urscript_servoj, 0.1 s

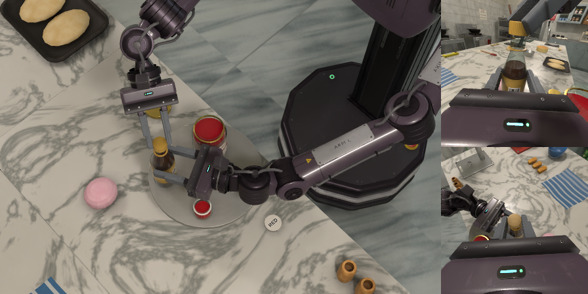R joints 109 6 -120 25 -35 56 -93, 784 -45 277, 36 65 -67, 87 -49 0, 29. L joints 85 14 -111 41 22 32 -78, 785 -39 185, 47 -88 -9, -88 -48 0, 53. Torso joints 685. Camera 1130 521 1579, -30 -32 -90, -73 69 -1
servoj([1.8968, 0.1025, -2.0880, 0.4421, -0.6143, 0.9701, -1.6190]) # right
rq_move(187) # right
servoj([1.4766, 0.2517, -1.9390, 0.7213, 0.3768, 0.5538, -1.3558]) # left
rq_move(133) # left
set_torso([0.685])

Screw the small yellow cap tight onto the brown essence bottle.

servoj([1.8959, 0.1052, -2.0868, 0.4449, -0.6144, 0.9688, -1.6205]) # right
rq_move(254) # right
servoj([1.4746, 0.2498, -1.9390, 0.7182, 0.3766, 0.5546, -1.3569]) # left
rq_move(156) # left
